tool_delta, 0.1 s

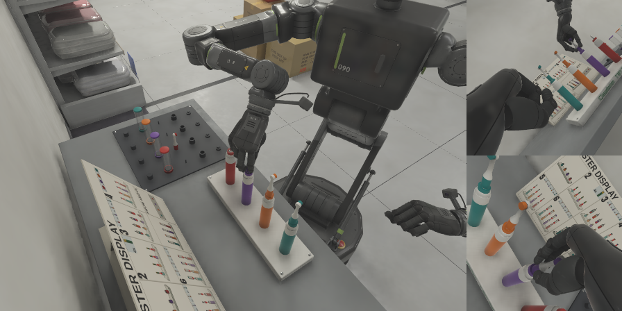R 54 561 514, -2 100 -2, -47 -3 -88, 8, tips 15 35 124, 24 57 126, 6 60 126, -10 43 56, -22 42 51. L 387 623 371, -79 61 -10, 62 77 -15, 0, tips 35 -65 102, 21 -42 64, 6 -40 64, -10 -38 59, -22 -37 55. Base. Camera 741, 1 72 70, 100 -2 0

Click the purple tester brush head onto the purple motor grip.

R499501499500500500504t500498500i499502500m500502500r500500500l501499500 L500500500500500500500t500500499m500500500r500500500l500500500 B500500500
